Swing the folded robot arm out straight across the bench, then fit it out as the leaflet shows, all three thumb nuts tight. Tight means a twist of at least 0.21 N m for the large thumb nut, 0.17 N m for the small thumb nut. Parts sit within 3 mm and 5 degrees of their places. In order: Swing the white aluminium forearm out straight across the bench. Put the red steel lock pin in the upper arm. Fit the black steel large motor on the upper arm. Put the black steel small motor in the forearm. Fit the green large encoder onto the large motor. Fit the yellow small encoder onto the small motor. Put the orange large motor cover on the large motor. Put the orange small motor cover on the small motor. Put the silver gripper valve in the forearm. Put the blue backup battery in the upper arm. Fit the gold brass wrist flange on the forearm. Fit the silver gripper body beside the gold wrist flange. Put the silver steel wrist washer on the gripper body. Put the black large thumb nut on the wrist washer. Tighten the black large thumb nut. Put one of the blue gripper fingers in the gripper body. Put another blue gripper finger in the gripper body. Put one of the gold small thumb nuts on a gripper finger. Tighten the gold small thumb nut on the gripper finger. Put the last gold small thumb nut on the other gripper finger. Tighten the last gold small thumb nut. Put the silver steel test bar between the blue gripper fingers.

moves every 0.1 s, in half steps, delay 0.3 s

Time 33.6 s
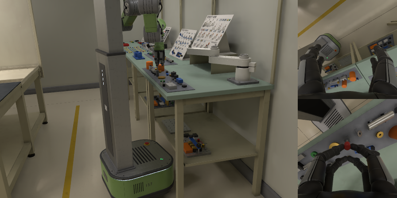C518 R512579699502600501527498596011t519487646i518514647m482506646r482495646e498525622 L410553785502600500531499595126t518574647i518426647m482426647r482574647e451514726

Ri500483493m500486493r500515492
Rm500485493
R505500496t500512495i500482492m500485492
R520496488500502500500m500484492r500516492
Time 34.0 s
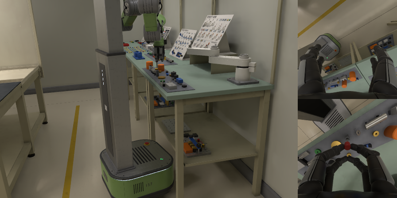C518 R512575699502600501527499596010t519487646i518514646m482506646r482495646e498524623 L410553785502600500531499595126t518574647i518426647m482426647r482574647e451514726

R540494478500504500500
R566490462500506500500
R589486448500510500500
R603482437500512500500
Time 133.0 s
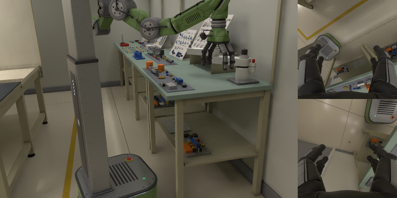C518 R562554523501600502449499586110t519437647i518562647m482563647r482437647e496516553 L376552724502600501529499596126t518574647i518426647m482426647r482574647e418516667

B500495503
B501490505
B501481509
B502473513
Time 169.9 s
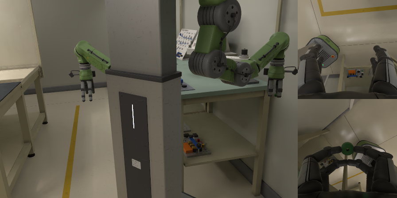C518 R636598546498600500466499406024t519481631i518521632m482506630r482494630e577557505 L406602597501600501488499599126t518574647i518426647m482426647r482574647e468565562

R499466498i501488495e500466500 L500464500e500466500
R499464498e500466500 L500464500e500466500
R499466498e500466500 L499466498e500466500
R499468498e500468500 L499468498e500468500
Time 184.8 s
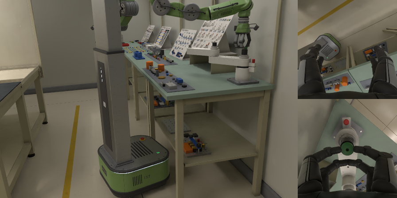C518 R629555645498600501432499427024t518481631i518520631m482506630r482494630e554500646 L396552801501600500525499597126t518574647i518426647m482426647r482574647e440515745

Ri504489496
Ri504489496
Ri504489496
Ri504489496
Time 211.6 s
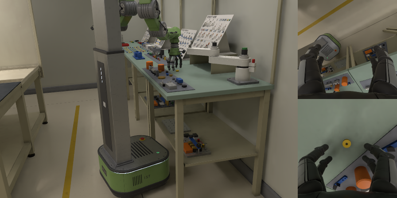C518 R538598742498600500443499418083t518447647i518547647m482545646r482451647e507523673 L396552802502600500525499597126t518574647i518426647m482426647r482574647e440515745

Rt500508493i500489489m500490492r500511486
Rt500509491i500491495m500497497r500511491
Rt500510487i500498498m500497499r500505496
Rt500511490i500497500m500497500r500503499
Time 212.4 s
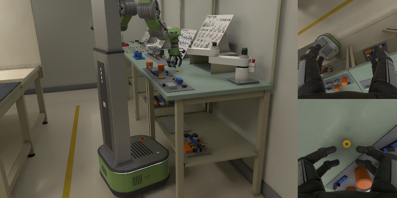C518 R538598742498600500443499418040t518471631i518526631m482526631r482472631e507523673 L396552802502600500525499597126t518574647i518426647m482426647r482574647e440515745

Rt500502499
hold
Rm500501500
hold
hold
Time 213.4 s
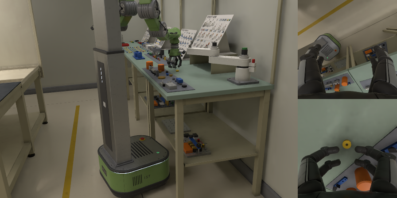C518 R538601742498600500443499418034t518475631i518525631m482525631r482475631e508523674 L396552802502600500525499597126t518574647i518426647m482426647r482574647e440515745

R499512498
R499506496
hold
hold
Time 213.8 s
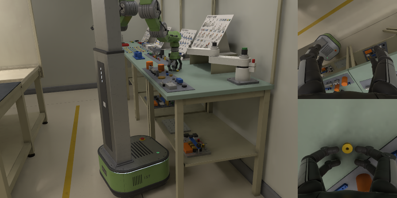C518 R538606742498600500443499418034t518475631i518525631m482525631r482475631e508524675 L396552802502600500525499597126t518574647i518426647m482426647r482574647e440515745

hold
Ri500501500
Rt500503500i500497500m500497500r500503500
Rt500505500i500495500m500495500r500505500
hold
Rt500503500i500495500m500495500r500505500
Rt500502500i500495500m500495500r500505500
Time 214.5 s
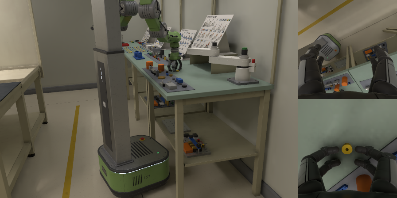C518 R538606742498600500443499418031t518476631i518524631m482524631r482476630e508524674 L396552802502600500525499597126t518574647i518426647m482426647r482574647e440515745

Rt500502500i500495500m500495500r500505500
Rt500503500i500495500m500495500r500505500
Rt500498500i500501500m500495500r500505500
Rm500495500r500505500
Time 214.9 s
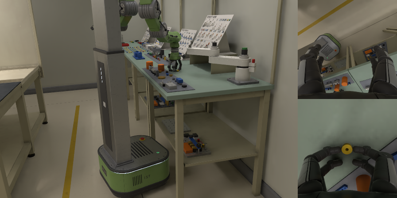C518 R538606742498600500443499418022t518480631i518518631m482518630r482482630e508524674 L396552802502600500525499597126t518574647i518426647m482426647r482574647e440515745

Rm500495500r500505500
Rm500495500r500505500
Rm500495500r500505500
Rm500495500r500505500
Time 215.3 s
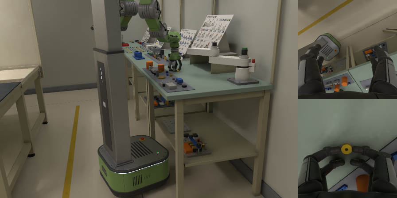C518 R538606742498600500443499418023t518479631i518518631m482512631r482487630e508524674 L396552802502600500525499597126t518574647i518426647m482426647r482574647e440515745

Rm500495500r500505500
Rt500505499i500497499m500498499r500502499
Rt500508498i500493497m500495496r500505496
Rt500510497i500490496m500492495r500508495
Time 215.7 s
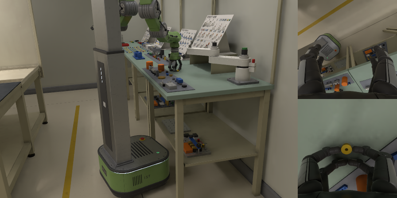C518 R538606742498600500443499418024t518479631i518518631m482507631r482493631e508524674 L396552802502600500525499597126t518574647i518426647m482426647r482574647e440515745

Ri500490496
hold
hold
hold
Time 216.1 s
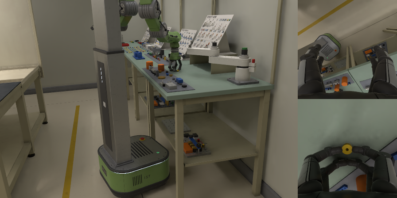C518 R538606742498600500443499418018t518483630i518517630m482506630r482494630e508524674 L396552802502600500525499597126t518574647i518426647m482426647r482574647e440515745

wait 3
R499498498
R499494498
R500486500
R502482499
R501478498
R499474498
R499476498
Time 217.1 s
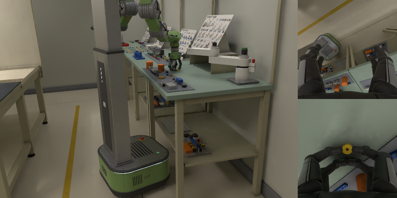C518 R538604742498600500443499418018t518483631i518517630m482506630r482494630e508524674 L396552802502600500525499597126t518574647i518426647m482426647r482574647e440515745

R499480498
hold
hold
hold
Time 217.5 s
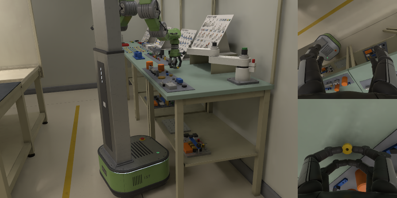C518 R538599742498600501443499418018t518483631i518517630m482506630r482494630e507523673 L396552802502600500525499597126t518574647i518426647m482426647r482574647e440515745

hold
R506482492
R514460484
R526436476500502500500
R533418470
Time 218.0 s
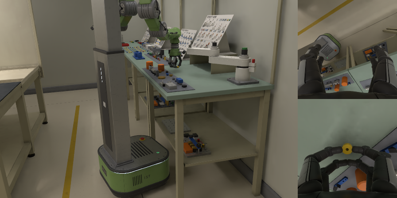C518 R539599742498600500443499418018t518483631i518517630m482506630r482494630e508523673 L396552802502600500525499597126t518574647i518426647m482426647r482574647e440515745

R537400469500504500500
R535392469
R535388469498504501500
R535390469498504501500
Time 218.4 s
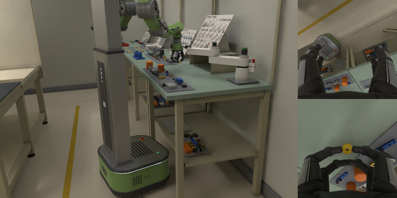C518 R544584737498600501442500418018t518483631i518517630m482506630r482494630e508520669 L396552802502600500525499597126t518574647i518426647m482426647r482574647e440515745

R535398469498504501500
R534410467498504501500
R537422460499504502500
R538432452498504501500
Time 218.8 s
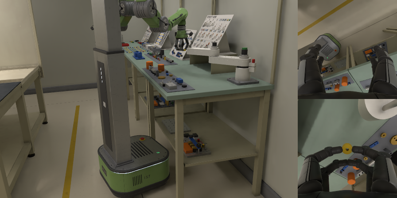C518 R552561731498600502440501420018t518483631i518517630m482506630r482494630e510512668 L396552802502600500525499597126t518574647i518426647m482426647r482574647e440515745

R544448442498504501500
R547464432498504501500
R550480428498504501500
R551492425498504501500
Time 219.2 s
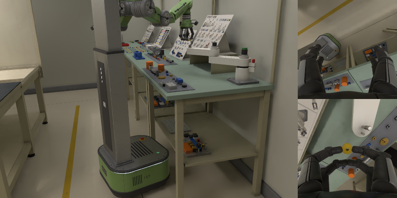C518 R560545722498600502437500422018t518483631i518517630m482506630r482494630e513504666 L396552802502600500525499597126t518574647i518426647m482426647r482574647e440515745

R554502420498504501500
R559506417
R564508411498502499500
R565508409499502498500
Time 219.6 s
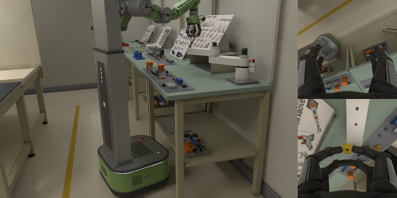C518 R570542707497600502435499424018t518483631i518517630m482506630r482494630e515502661 L396552802502600500525499597126t518574647i518426647m482426647r482574647e440515745

R561504416499502498500
R553502429
R540500449
R526498466
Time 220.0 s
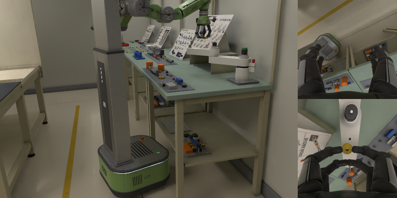C518 R584543689497600502434500425018t518483631i518517630m482506630r482494630e519501657 L396552802502600500525499597126t518574647i518426647m482426647r482574647e440515745

R513498482
hold
hold
hold
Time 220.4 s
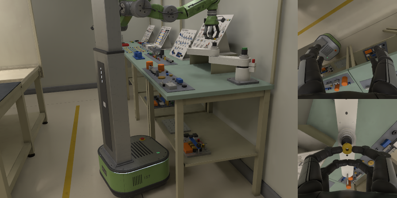C518 R592544679497600501434499425018t518483631i518517630m482506630r482494630e523500655 L396552801501600500525499597126t518574647i518426647m482426647r482574647e440515745

hold
hold
R498500499
hold
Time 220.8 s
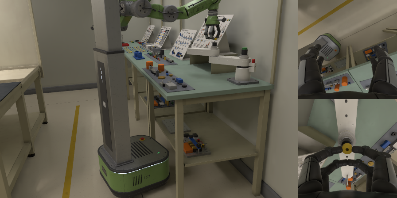C518 R592544679498600501434499425018t518483631i518517630m482506630r482494630e523501655 L396552801501600500525499597126t518574647i518426647m482426647r482574647e440515745

R498498499
R498498499
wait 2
R500502500
R502506501
R502508501
R500508500
R498506499
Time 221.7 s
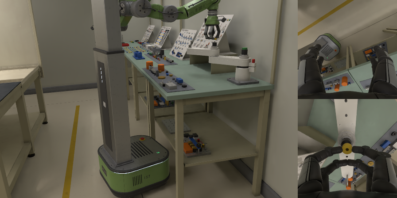C518 R592544679498600501434499425018t518483631i518517630m482506630r482494630e523501656 L396552801501600500525499597126t518574647i518426647m482426647r482574647e440515745

R498506499
R499508498
R499508498
hold
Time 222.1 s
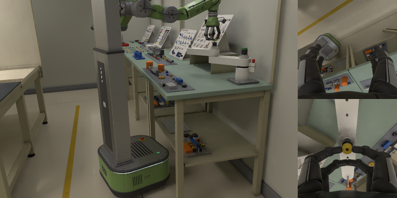C518 R592546680498600501434499425018t518483631i518517630m482506630r482494630e523502656 L396552802501600500525499597126t518574647i518426647m482426647r482574647e440515745

hold
hold
R499502498
R499506498
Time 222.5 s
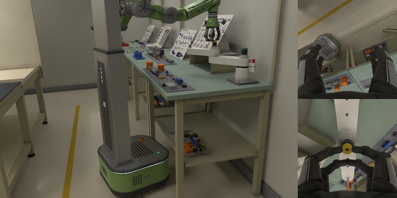C518 R592547680498600501434499425018t518483631i518517630m482506630r482494630e523503656 L396552801501600500525499597126t518574647i518426647m482426647r482574647e440515745

hold
R498502499
hold
hold
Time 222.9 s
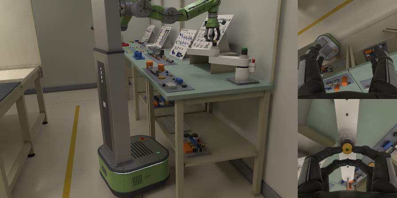C518 R592548680498600501434499425018t518483630i518517630m482506630r482494630e523503656 L396552801502600500525499597126t518574647i518426647m482426647r482574647e440515745

Rt500505498i500493498m500494497r500506497
Rt500502499i500497499m500498499r500502499
Rt500499500i500501500m500501500r500499500
Rt500498500
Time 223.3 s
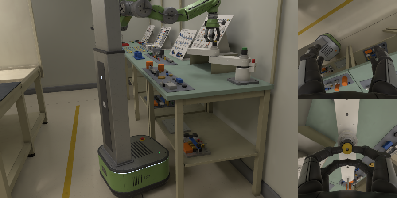C518 R592548680498600501434499425018t518483630i518517630m482506630r482494630e523503656 L396552801501600500525499597126t518574647i518426647m482426647r482574647e440515745

Rt500498500i500502500m500502500r500498500
R499500498t500498500i500502500m500502500r500498500
Rt500495500i500506500m500507500r500493500
Rt500493500i500509500m500515500r500485500
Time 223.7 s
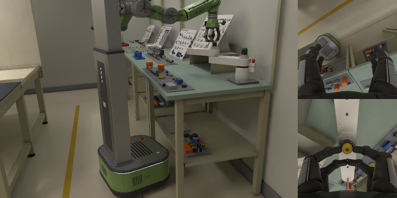C518 R592548680498600501434499425022t518481631i518519631m482507630r482492630e523503656 L396552801501600500525499597126t518574647i518426647m482426647r482574647e440515745

Rt500496500i500506500m500514500
Rt500499500i500502500
Ri500497500m500505500
Rt500501500
Rt500501500
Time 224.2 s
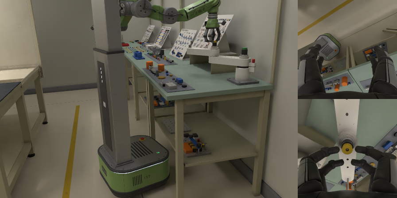C518 R592548680498600501434499425036t518475631i518527631m482520630r482479630e523503656 L396552802501600500525499597126t518574647i518426647m482426647r482574647e440515745

hold
hold
R499494498
R499488498
R499484498
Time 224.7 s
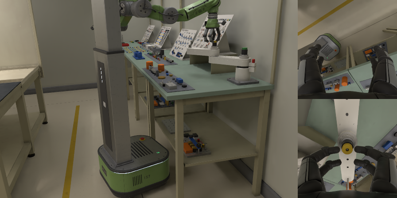C518 R592548680498600501434499425031t518476631i518523631m482523630r482477630e523503656 L396552801501600500525499597126t518574647i518426647m482426647r482574647e440515745

R499482496
R499486498
hold
hold
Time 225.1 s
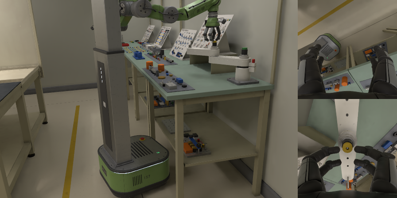C518 R592545679498600501434499425031t518476631i518523631m482523630r482477630e523502656 L396552802501600500525499597126t518574647i518426647m482426647r482574647e440515745

hold
Rt500505500i500494500m500495500r500505500
Rt500511500i500490500m500490500r500510500
Rt500503499i500495498m500495498r500505498
Rt500499500i500499500m500499500r500501500
Rt500501500i500497500m500496500r500503500
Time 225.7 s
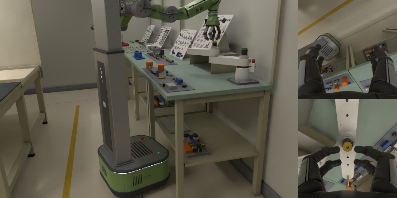C518 R592545680498600501434499425026t518479631i518521631m482522630r482479630e523501656 L396552802501600500525499597126t518574647i518426647m482426647r482574647e440515745

Rt500502500m500496501
Rt500504500
Rt500502499i500497499m500497499r500503499
Rt500507497i500490495m500490495r500510495
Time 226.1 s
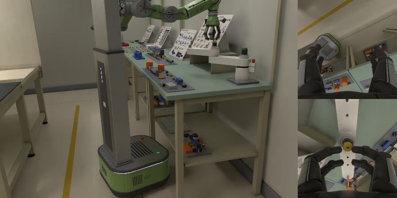C518 R592545680498600501434499425018t518482631i518516631m482516630r482484630e523501656 L396552801501600500525499597126t518574647i518426647m482426647r482574647e440515745

Rt500499500i500499500m500499500r500501500
Rt500504498i500493497m500494497r500506497
Rt500499502i500505503m500505503r500496503
Ri500504502
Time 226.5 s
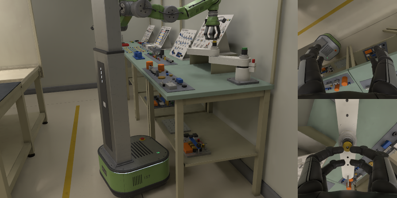C518 R592545680498600501434499425006t518488629i518509628m482509628r482490628e523501656 L396552801501600500525499597126t518574647i518426647m482426647r482574647e440515745

hold
hold
R499502496
R499504496
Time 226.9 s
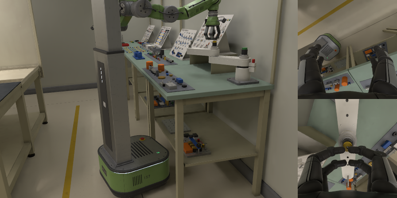C518 R592545680498600501434499425008t518487630i518512630m482512630r482489630e523501656 L396552801501600500525499597126t518574647i518426647m482426647r482574647e440515745

R498506499
R498506499
R498506499
R498508499
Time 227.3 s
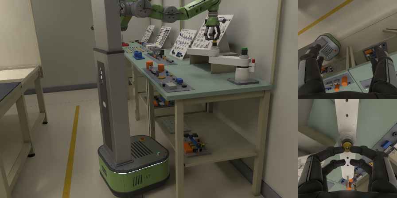C518 R592546679498600501434499425010t518487631i518513631m482513631r482488631e523502656 L396552801501600500525499597126t518574647i518426647m482426647r482574647e440515745

hold
R498508499
hold
hold
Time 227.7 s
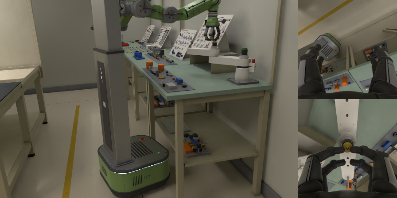C518 R592546680499600501433500425010t518487630i518513630m482513631r482488631e523502656 L396552801502600500525499597126t518574647i518426647m482426647r482574647e440515745

R499496498
R499484498t500499502i500500502
R499476498i500500501
R498474499t500500501
Rt500501499i500500499
R498492499
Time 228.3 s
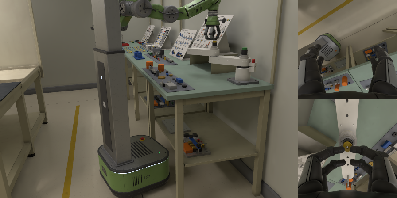C518 R592543680498600501434499425011t518486631i518513631m482513631r482488631e524500656 L396552802501600500525499597126t518574647i518426647m482426647r482574647e440515745

Rt500500499
hold
Rr500499500
Rt500493507i500507507m500507507r500492507
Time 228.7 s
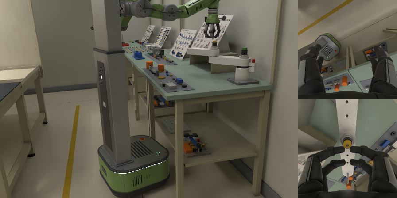C518 R592541680498600501434499425010t518487631i518513630m482513631r482488631e524499656 L396552801501600500525499597126t518574647i518426647m482426647r482574647e440515745

Rt500477515i500525516m500525516r500474516
Rt500455517i500542517m500542517r500458517
Rt500449509i500549510m500549510r500451510
Rt500464502m500535502
Rt500480498i500523498m500523498r500477498
Rm500511498
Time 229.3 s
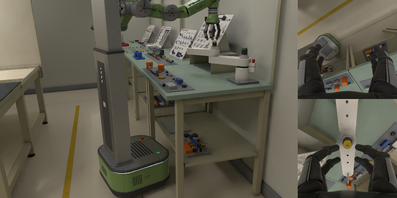C518 R592541680498600501434499425072t519455648i518543648m482543648r482457648e524499656 L396552801501600500525499597126t518574647i518426647m482426647r482574647e440515745

Rt500497499
R496500501t500505499i500498499m500498499r500502499
R485504513t500511500i500491500m500491500r500508500
R470508525t500514500i500489500m500489500r500511500
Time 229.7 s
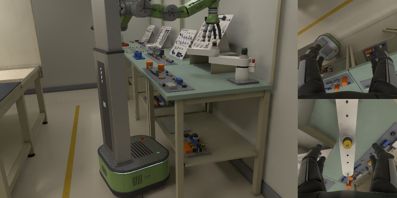C518 R592541680498600501434499425126t519426647i518573647m482573647r482427647e524499656 L396552801501600500525499597126t518574647i518426647m482426647r482574647e440515745

R449512546t500510500i500489500m500489500r500511500
R430518561t500507499i500489499m500490499r500510499
R418522571t500504499i500490499m500490499r500510499
R416524576t500504500i500489500m500490500r500510500
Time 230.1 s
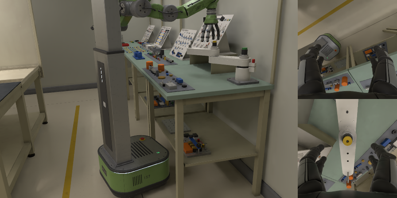C518 R588543684498600501433499425110t519438647i518564647m482564647r482436647e520501657 L396552801501600500525499597126t518574647i518426647m482426647r482574647e440515745

R414524577t500505500i500488500m500488500r500512500
R414526577t500507500i500488500m500488500r500512500
R414526577t500508500i500495500m500490500r500510500
R414528578t500508500i500495500m500495500r500505500
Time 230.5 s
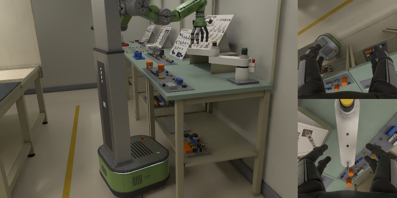C518 R571547700499600500434499425091t519445646i518551647m482552647r482448647e511506658 L396552802501600500525499597126t518574647i518426647m482426647r482574647e440515745

R414528578t500508500m500497500r500503500
R414528577t500499500i500495500m500495500r500505500e487512518
R414530577t500507500i500483498m500484498r500516498
R414532577t500503500i500499500m500501500r500499500
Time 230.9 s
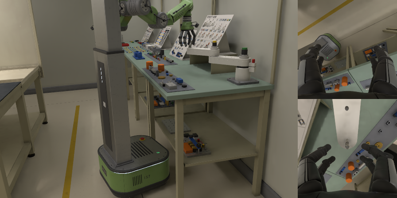C518 R553553716499600500434499425073t519454646i518543647m482542647r482458647e506511660 L396552802501600500525499597126t518574647i518426647m482426647r482574647e440515745

R414532577t500511499i500491499m500492499r500509499
R414532577502498501500t500501500i500508501m500508501r500492501
R416536576t500499500
R416538576
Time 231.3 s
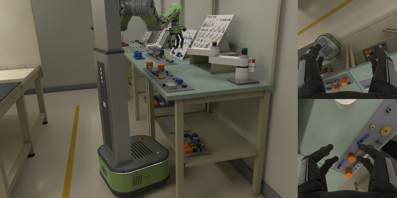C518 R535560733499600500434499425058t519459646i518534646m482534646r482466646e503514666 L396552802501600500525499597126t518574647i518426647m482426647r482574647e440515745

R416540576
R416542576
R418542575i500501500
R421542574
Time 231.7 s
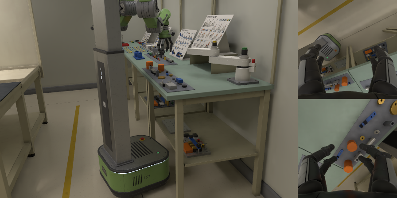C518 R516568750499600500434499425063t519460646i518539647m482539647r482461647e501517677 L396552802501600500525499597126t518574647i518426647m482426647r482574647e440515745

R429538566
R441532554
R457524539
R472516525
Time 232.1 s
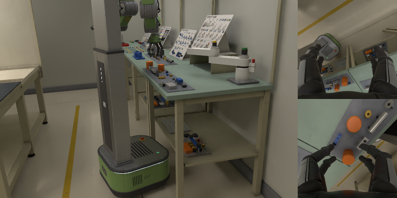C518 R499578765499600499434498425064t519460646i518540647m482540647r482460647e496516690 L396552802501600500525499597126t518574647i518426647m482426647r482574647e440515745

R487506512
hold
hold
hold
